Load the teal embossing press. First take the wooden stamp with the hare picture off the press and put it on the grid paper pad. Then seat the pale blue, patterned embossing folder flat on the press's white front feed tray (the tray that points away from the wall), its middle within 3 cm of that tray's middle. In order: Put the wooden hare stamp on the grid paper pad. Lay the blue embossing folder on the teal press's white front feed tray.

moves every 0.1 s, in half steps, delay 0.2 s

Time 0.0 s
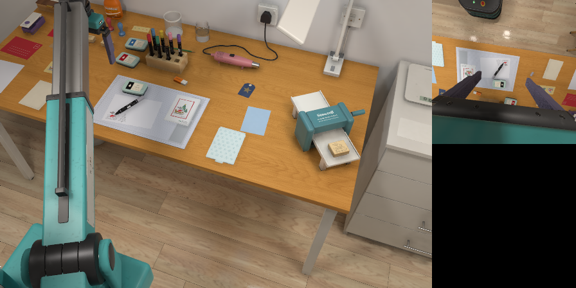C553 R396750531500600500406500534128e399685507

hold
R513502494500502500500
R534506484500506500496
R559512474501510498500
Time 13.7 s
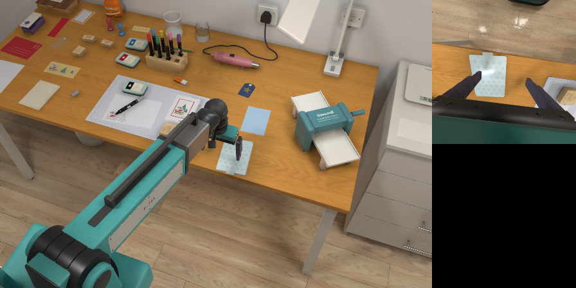C553 R504821482505599513406500534127e488747451

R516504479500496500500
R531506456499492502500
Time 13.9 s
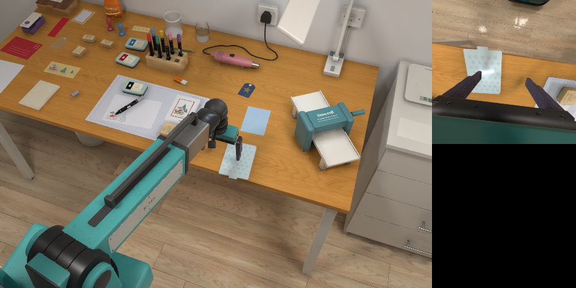C553 R504821482505599513406500534127e488747451

R541508436499492502500
R545512429497492501500
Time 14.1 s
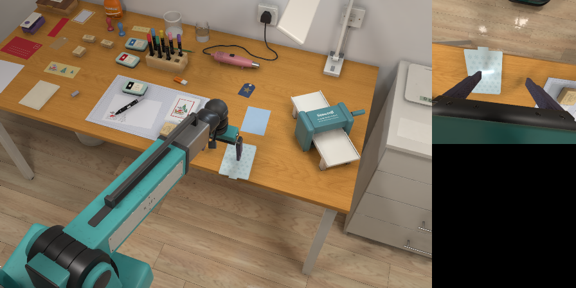C553 R506821478505599513405500532127e491748447

R540518438497492501500
R531522456498492499500
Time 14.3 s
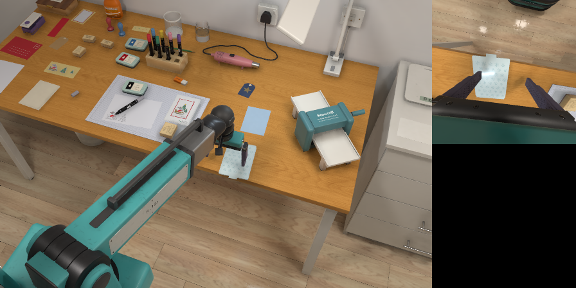C553 R511822471503599513404499529127e496748440

R517526477498496499500
R506524494
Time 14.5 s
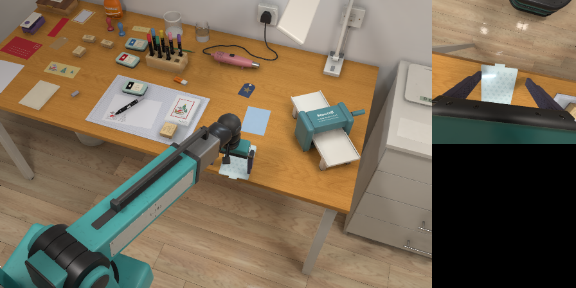C553 R515824465503599512403499526127e499750436

R502516501
hold
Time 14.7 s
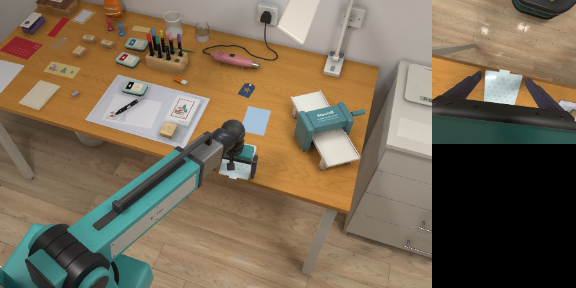C553 R516827463503599512403500525127e499753436

hold
R500502500500500500460
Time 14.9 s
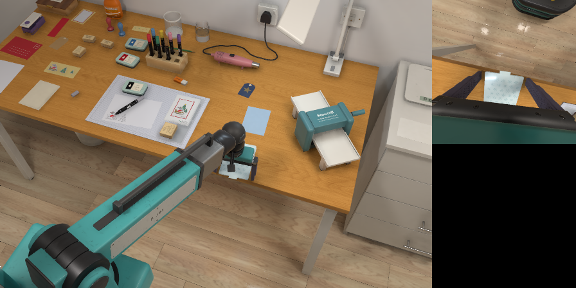C553 R516828463503599512403500525127e499753436

R500502500500500500460
R499502502500500500460
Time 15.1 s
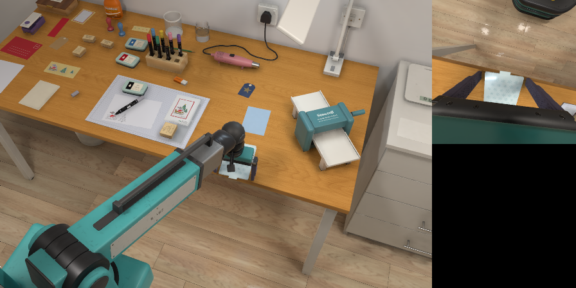C553 R516828463503599512403500525127e499753436

hold
hold
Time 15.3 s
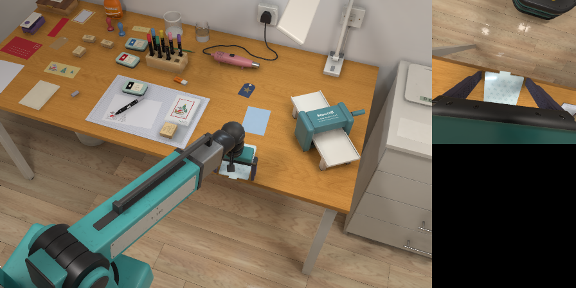C553 R516828463504599512403501525127e499753436

R500500500
R500502500500500500460
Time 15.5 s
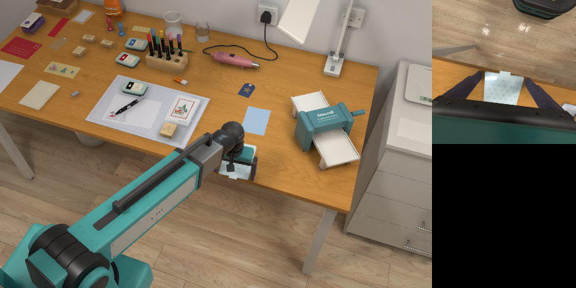C553 R516828463503599512403500525110e499753436

R500500500500500500490
R500500500500500500490
R500500500500500500490
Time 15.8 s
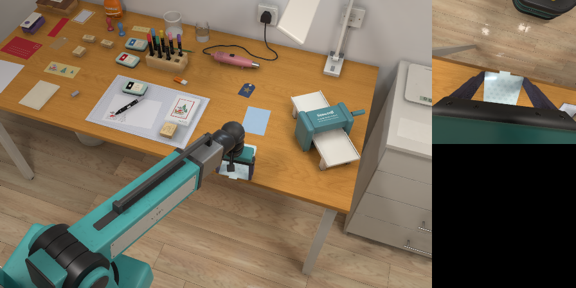C553 R516828463503599512403501525109e499753436

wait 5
R507478500
R517454499500498500500
R546440494502492501500
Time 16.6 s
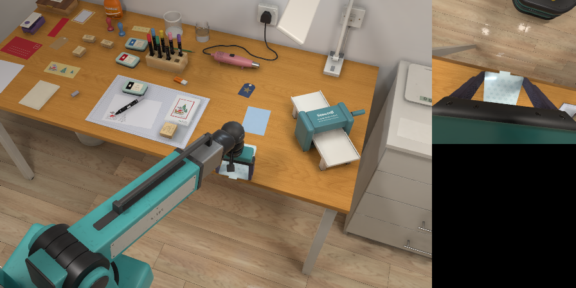C553 R516828463503599511403501525109e499752436

R576440489502488501500
R591442487500486500500
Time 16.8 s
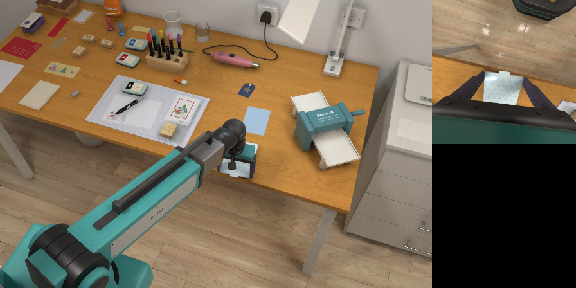C553 R519822463503599512403500523109e503747435

R594442487498486499500
R597446481498484499500
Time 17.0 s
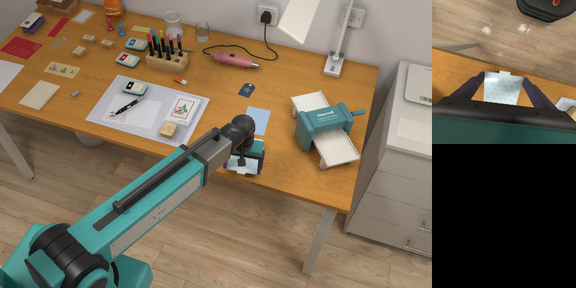C553 R528815462502599512402499518109e512741435

R601452476500482500500
R600464469501478498500
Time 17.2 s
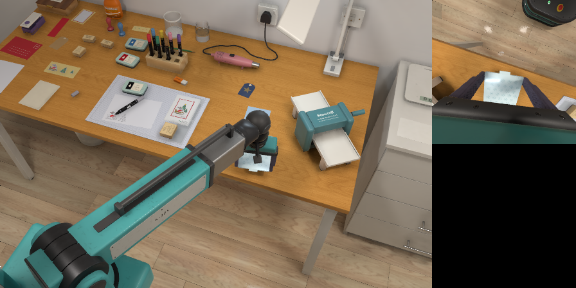C553 R538809460501599512401500513109e522736434

R599474461501476498500
R598484451501474498500
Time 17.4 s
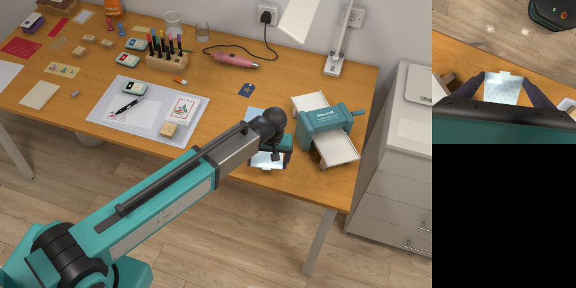C553 R549804457500599512400499505109e533733431

R598492446498472499500
R599498449498472499500
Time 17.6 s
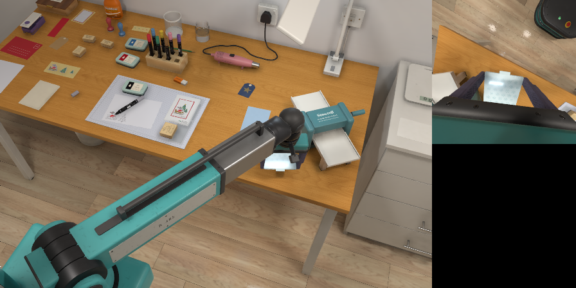C553 R560802452499599512400499496109e543731427

R602500459501476498500
R606502475501482498500
